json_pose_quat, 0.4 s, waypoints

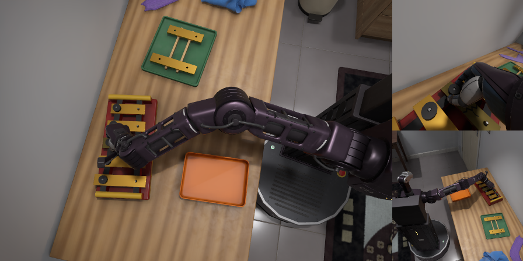R 257 -778 86, 29 -35 -89, -76 -65 1, 17, tips 13 19 105, 13 60 106, 6 36 62, -8 34 55, -18 33 50. Base. Camera 315 -458 892, -23 -10 -97, -37 93 -1
{"arm": {"position": [0.257, -0.778, 0.086], "rotation": [0.100, 0.883, -0.408, 0.210], "gripper": 0.017, "thumb": [0.013, 0.019, 0.105], "index": [0.013, 0.060, 0.106], "middle": [0.006, 0.036, 0.062], "ring": [-0.008, 0.034, 0.055], "little": [-0.018, 0.033, 0.050]}, "base": [0.000, 0.000, 0.000]}

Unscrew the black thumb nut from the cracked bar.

{"arm": {"position": [0.259, -0.778, 0.086], "rotation": [0.158, 0.765, -0.590, 0.203], "gripper": 0.016, "thumb": [0.013, 0.018, 0.105], "index": [0.013, 0.059, 0.105], "ring": [-0.009, 0.034, 0.055], "little": [-0.018, 0.033, 0.049]}}
